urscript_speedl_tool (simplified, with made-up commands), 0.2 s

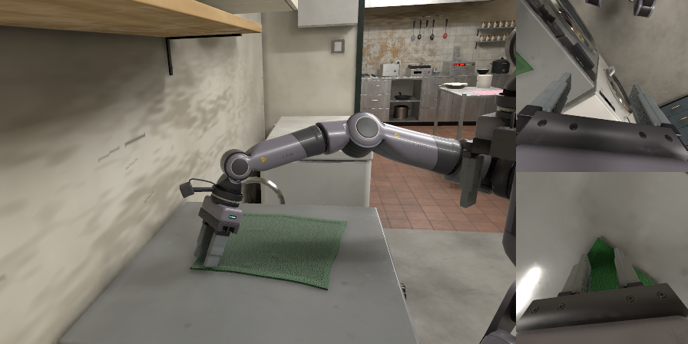R -127 415 710, -35 91 -22, -54 0 84, 40. L 328 214 463, 0 100 0, 58 0 -82, 94. Camera 434, -1 31 95, 100 4 0

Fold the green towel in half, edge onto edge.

right: speedl(in_tool([-0.003, 0.004, -0.001, 0.01, 0.03, -0.04]), a=5)
right: rq_move(163)
left: speedl(in_tool([0.000, 0.000, 0.000, 0.00, 0.00, 0.00]), a=5)
left: rq_move(0)
